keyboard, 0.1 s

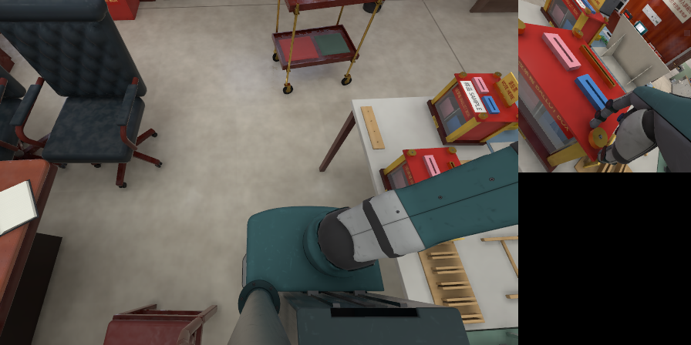R 571 712 180, 1 100 -3, 96 0 29, 7, tips -2 31 124, 31 62 126, 6 45 67. Base. Head 0 66. Camera 1716, 0 91 41, 100 0 0

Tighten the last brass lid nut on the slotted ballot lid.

> x7 thumb 5 5 -1 index -3 -5 -2
